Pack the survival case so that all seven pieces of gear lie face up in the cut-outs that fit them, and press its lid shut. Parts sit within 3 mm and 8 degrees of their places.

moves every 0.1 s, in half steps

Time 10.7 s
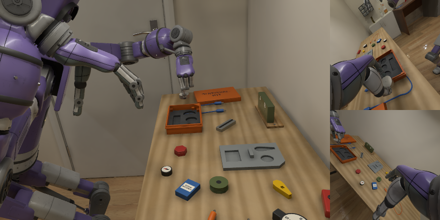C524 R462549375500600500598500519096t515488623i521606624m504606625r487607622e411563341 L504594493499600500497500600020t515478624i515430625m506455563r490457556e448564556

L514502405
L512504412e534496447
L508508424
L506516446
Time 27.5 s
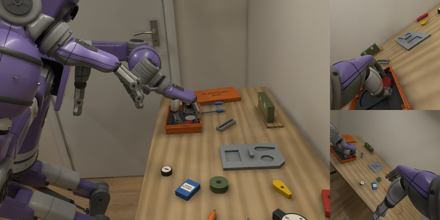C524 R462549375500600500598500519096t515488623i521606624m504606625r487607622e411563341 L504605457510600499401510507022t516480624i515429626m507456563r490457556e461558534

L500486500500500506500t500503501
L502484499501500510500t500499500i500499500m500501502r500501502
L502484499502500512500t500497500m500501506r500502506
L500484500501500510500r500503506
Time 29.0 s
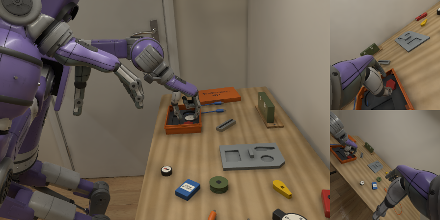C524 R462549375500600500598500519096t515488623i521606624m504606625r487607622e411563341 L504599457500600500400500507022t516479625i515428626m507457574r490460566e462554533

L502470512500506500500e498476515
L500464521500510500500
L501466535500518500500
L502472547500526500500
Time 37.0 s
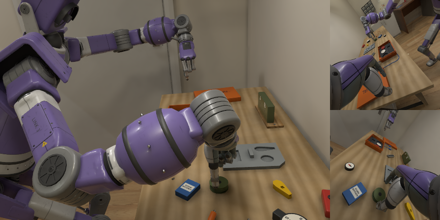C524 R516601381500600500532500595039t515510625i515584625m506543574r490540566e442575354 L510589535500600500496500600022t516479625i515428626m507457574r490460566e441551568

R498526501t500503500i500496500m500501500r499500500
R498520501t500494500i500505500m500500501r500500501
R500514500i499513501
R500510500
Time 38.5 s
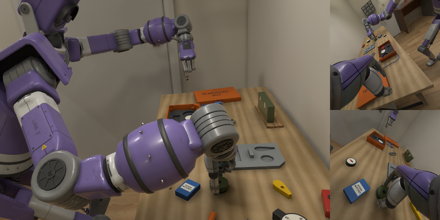C524 R515607381500600500532500595029t515517624i515576626m506543574r490540566e441577354 L510589535500600500496500600022t516479625i515428626m507457574r490460566e441551568

Rt500504500i500495500
Rt500504500i500495500
Rt500501500i500498500
Rt500504499i500494499m500500499r500500499
Rt500509499i501490498m500500497r500500497
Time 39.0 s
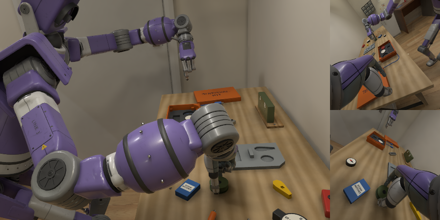C524 R515607381500600500532500595026t515518624i515573626m506543574r490540566e441577354 L510589535500600500496500600022t516479625i515428626m507457574r490460566e441551568

Rt500512498i501488497
Rt501511498m500500497r500500497
Rt501513498i501488498m500500497r500500497
Rm500500497
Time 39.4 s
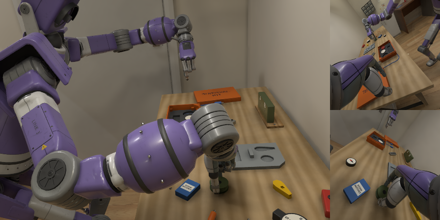C524 R515607381500600500532500595024t515519624i515572625m506544569r490540562e441577354 L510589535500600500496500600022t516479625i515428626m507457574r490460566e441551568

Rm500500497r500500497
hold
Rm500500497r500501497
R500498500
R500494500
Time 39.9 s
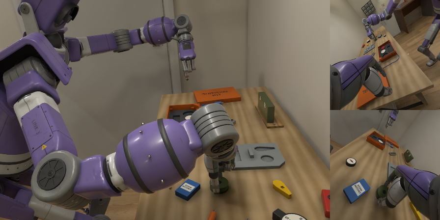C524 R515607381500600500532500595024t515519624i515572625m506544566r490541558e441577354 L510589535500600500496500600022t516479625i515428626m507457574r490460566e441551568

R501490502m500501497r500501498
R501484502
R500480500
R500476500
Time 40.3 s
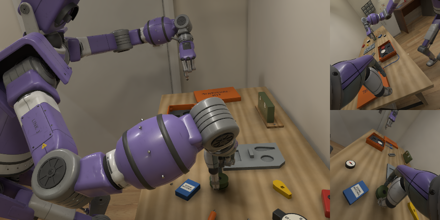C524 R515604381500600500532500595025t515519624i515572625m506545563r490542556e442576354 L510589535500600500496500600022t516479625i515428626m507457574r490460566e441551568

R501476502
R501482502
R500490500
R502496499
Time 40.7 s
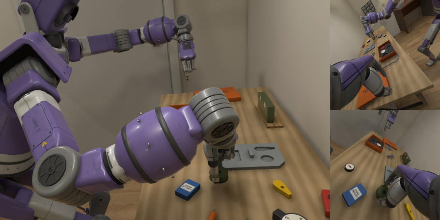C524 R515599382500600500532500595025t515519624i515572625m506545563r490542556e442574354 L510589535500600500496500600022t516479625i515428626m507457574r490460566e441551568

R502498499
R500500500
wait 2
R500498500
R501496504
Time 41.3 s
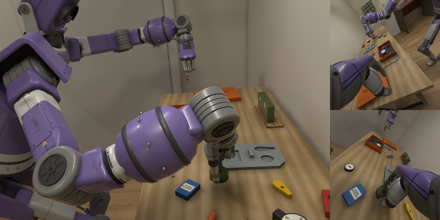C524 R516599381500600500532500595025t515519624i515572625m506545563r490542556e443574354 L510589535500600500496500600022t516479625i515428626m507457574r490460566e441551568

R499488511500496500500
R498480520500494500500
R496472535500492500500
R497472549500486500500
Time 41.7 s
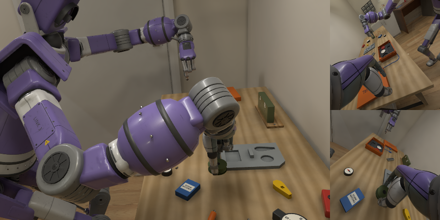C524 R515595386500600500528500596025t515519624i515572625m506545563r490542556e445574355 L510589535500600500496500600022t516479625i515428626m507457574r490460566e441551568

R495478564500478500500
R492486576500474500500
R489492585502470499500
R488494590502470499500e536508535
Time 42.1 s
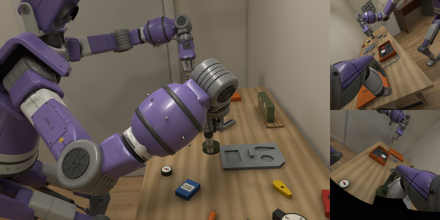C524 R514592399500600499513501599025t515519624i515572625m506545563r490542556e452575361 L510589535500600500496500600022t516479625i515428626m507457574r490460566e441551568

R489498593500470500500e537496530
R490500595501470502500
R492500595501470502500e542502548
R494498594502470499500e542492546
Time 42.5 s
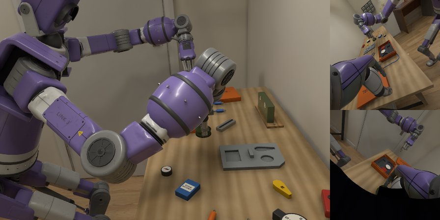C524 R512591422500600499487501599025t515519624i515572625m506545563r490542556e461575370 L510589535500600500496500600022t516479625i515428626m507457574r490460566e441551568

R492498595502468499500
R489500592502470499500
R488500594500470500500e539492557
R488498594500470500500e538482555
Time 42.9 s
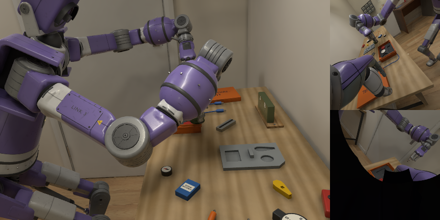C524 R510591440500600500467500594025t515519624i515572625m506545563r490542556e470574382 L510589535500600500496500600022t516479625i515428626m507457574r490460566e441551568

R491498593502470499500
R493502592502470499500
R493502590500472500500e532482574
R492502588500472500500e528472569
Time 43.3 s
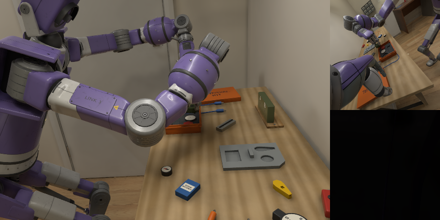C524 R508591461500600500446500584025t515519624i515572625m506545563r490542556e477571398 L510589535500600500496500600022t516479625i515428626m507457574r490460566e441551568

R492504576502476499500
R493508565502480499500
R494516548500484500500
R496520535500490500500
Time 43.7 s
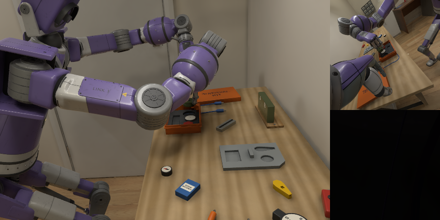C524 R506593478500600500431500573025t515519624i515572625m506545563r490542556e480568411 L510589535500600500496500600022t516479625i515428626m507457574r490460566e441551568

R496524522
R496524514501498497500
R499524504
R501522502
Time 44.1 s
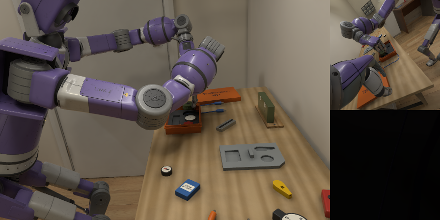C524 R506598481500600500430500571025t515519624i515572625m506545563r490542556e480570414 L510589535500600500496500600022t516479625i515428626m507457574r490460566e441551568

R502516499
R500510500
R500506500
hold
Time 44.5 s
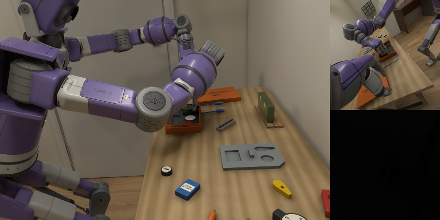C524 R506601481501600500430500571025t515519624i515572625m506545563r490542556e479572414 L510589535500600500496500600022t516479625i515428626m507457574r490460566e441551568

hold
Re503492497
Re507478487
R500500500e511462482
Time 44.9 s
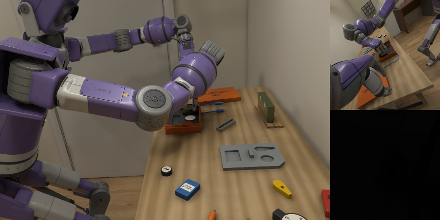C524 R506601481501600500430500571025t515519624i515572625m506545563r490542556e480569412 L510589535500600500496500600022t516479625i515428626m507457574r490460566e441551568

Re512454479
Re513452481
R500500500e512452484
Rt500512498r500501500e509450489
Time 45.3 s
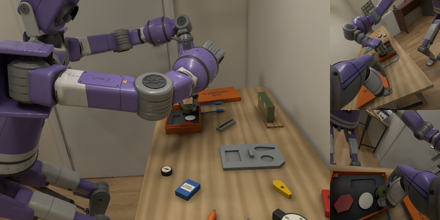C524 R506601481501600500430500571025t515519624i515572625m506545563r490542556e483559408 L510589535500600500496500600022t516479625i515428626m507457574r490460566e441551568

Re508450493
Re506450498
Re504450499
Re505436503
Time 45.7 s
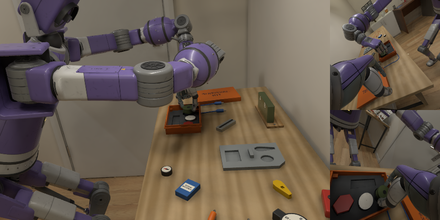C524 R506602481500600500430500571025t514519624i515572625m506545563r490543556e484549407 L510589535500600500496500600022t516479625i515428626m507457574r490460566e441551568

Re501444504
Re499464504
hold
hold
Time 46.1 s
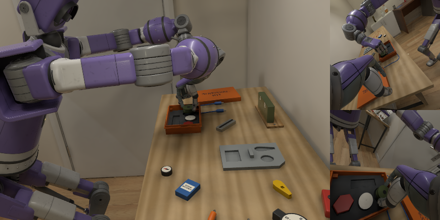C524 R506601481501600500430500571024t514519624i515572625m506545563r490543556e484541408 L510589535500600500496500600022t516479625i515428626m507457574r490460566e441550568

hold
hold
R501502497
R501504497
R501506497
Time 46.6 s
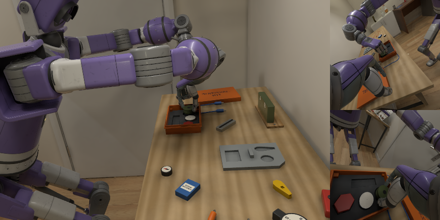C524 R506602481501600500430500571024t514519624i515572625m506545563r490543556e484541408 L510589535500600500496500600022t516479625i515428626m507457574r490460566e441550568

R499508498
R499510498
R500510500
R500508500
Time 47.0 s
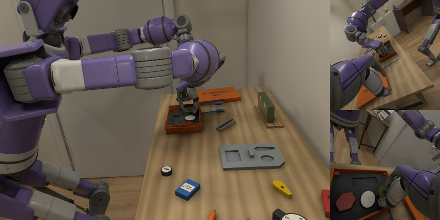C524 R506604480501600500430500571024t514519624i515572625m506545563r490543556e484542408 L510589535500600500496500600022t516479625i515428626m507457574r490460566e441550568

R500506500
R500504500
hold
hold
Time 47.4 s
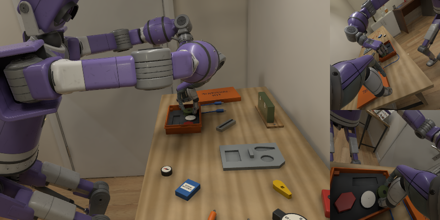C524 R506605481501600500430500571024t514519624i515572626m506545563r490543556e484543408 L510589535500600500496500600022t516479625i515428626m507457574r490460566e441550568

hold
Rt501506499i501494499
Rt500501500i500500501
Rt500499500i500501500
Rt500498500i500501500
Rt500498500i500501499
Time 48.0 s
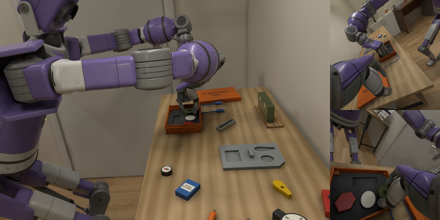C524 R506605481501600500430500571027t514518624i515574626m506545563r490543556e484543408 L510589535500600500496500600022t516479625i515428626m507457574r490460566e441550568

Rt500497500i500503500
Rt500496500i500504500
Rt500498500i500504500m500499505r500498504
Rt501499500m500500506r500499505
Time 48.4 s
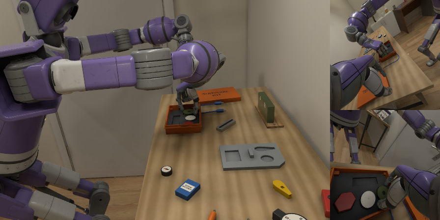C524 R506604481501600500430500571032t514514624i515578626m506544564r490543557e484543408 L510589535500600500496500600022t516479625i515428626m507457574r490460566e441550568

Rm500500506r500499505
Rm500500506r500499506
Rm500499505
Rt500501500m500499504r500499504
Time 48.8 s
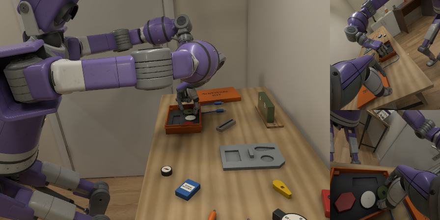C524 R506604481501600500430500571032t515514624i515579626m506544572r490541564e484543408 L510589535500600500496500600022t516479625i515428626m507457574r490460566e441550568

Rm500500502
hold
hold
R500496500
R500488500
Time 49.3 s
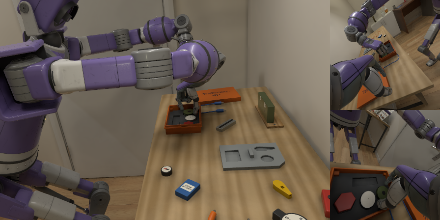C524 R506604481501600500430500571032t515515624i515579626m506544574r490540566e484543408 L510589535500600500496500600022t516479625i515428626m507457574r490460566e441550568

R498478501
R498472501
R500468500
R503474501e501482504
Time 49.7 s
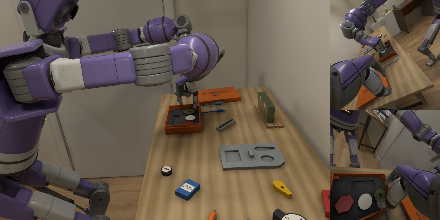C524 R506599481501600500430500571032t515515624i515579626m506544574r490540566e484540407 L510589535500600500496500600022t516479625i515428626m507457574r490460566e441550568

R502486499
R500494500
R500496500
hold
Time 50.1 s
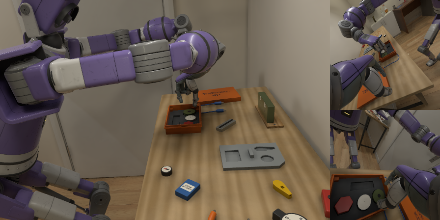C524 R506596481501600500430500571032t515515624i515579626m506544574r490540566e484538407 L510589535500600500496500600022t516479625i515428626m507457574r490460566e441551568

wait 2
R502500499498502501500t500494500i500505500
R503500497498504501500t500489500i500511500
R506494494500508500500t500484500i500516500
R513490488502514499500t500483500i500516500
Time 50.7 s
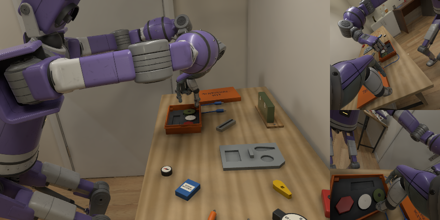C524 R507596480500600500432500574046t515505624i515589626m506544574r490540566e484538407 L510589535500600500496500600022t516479625i515428626m507457574r490460566e441551568

R518486484500522500500
R521486481500528500500
R521490481500532500500
R521496479501532502500e492488469
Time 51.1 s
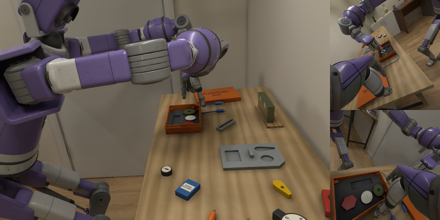C524 R511593477501600500445500584064t515493624i515600626m506544574r490540566e482536400 L510589535500600500496500600022t516479625i515428626m507457574r490460566e441551568

R523500478500534500500
R522500483500534500500
R522502483500536500500
R519502481500534500500
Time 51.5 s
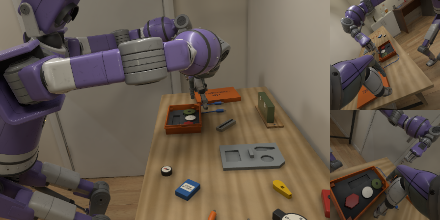C524 R516593472500600500472500596064t515493624i515600626m506544574r490540566e480534394 L510589535500600500496500600022t516479625i515428626m507457574r490460566e441551568

R521500479502534499500
R521500481502532499500e490486474
R519502481500534500500
R520504483499534498500
